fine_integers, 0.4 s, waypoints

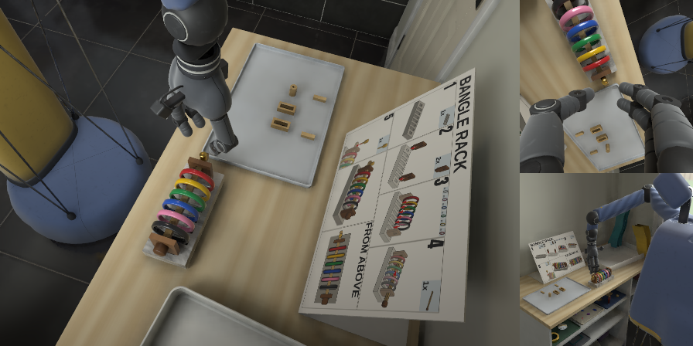R 695 -131 138, -5 3 -100, -91 42 6, 40, tips 0 -32 177, 15 30 178, -15 30 178. Base. Camera 900 -469 678, -13 48 -86, 93 36 6
69504,-13062,13839,16725,-26211,-788,3976,0,-3191,17673,1517,3039,17804,-1517,3032,17776,0,0,0

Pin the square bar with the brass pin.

69504,-13062,15339,16723,-26209,-786,5923,0,-3969,17673,1517,3918,17807,-1517,3911,17780,3,2,-2
